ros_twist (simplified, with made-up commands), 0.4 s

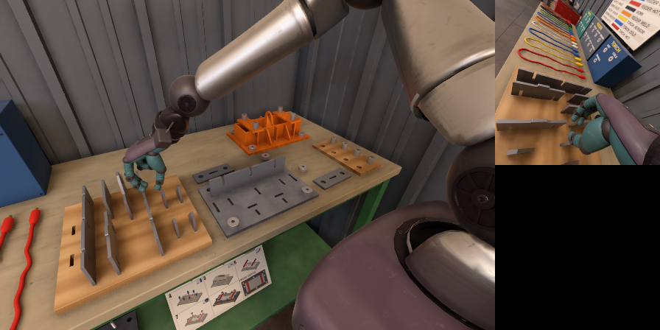R 531 263 94, 1 2 -100, 50 87 2, 17, tips 15 31 124, 24 63 125, 7 63 125, -10 40 66, -22 39 59. Base. Camera 60 273 434, 71 -42 -56, -50 -87 1

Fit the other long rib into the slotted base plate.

twist: {linear: {x: -0.002, y: 0.194, z: -0.004}, angular: {x: -0.05, y: 0.01, z: 0.72}}
gripper: {position: 0.017}
thumb: {thumb_x: 0.000, thumb_y: 0.000, thumb_z: 0.000}
index: {index_x: 0.000, index_y: 0.000, index_z: 0.000}
middle: {middle_x: 0.000, middle_y: 0.000, middle_z: 0.000}
ring: {ring_x: 0.000, ring_y: 0.000, ring_z: 0.000}
little: {little_x: 0.000, little_y: 0.000, little_z: 0.000}
cmd_vel: {linear: {x: 0.000, y: 0.000}, angular: {z: 0.000}}
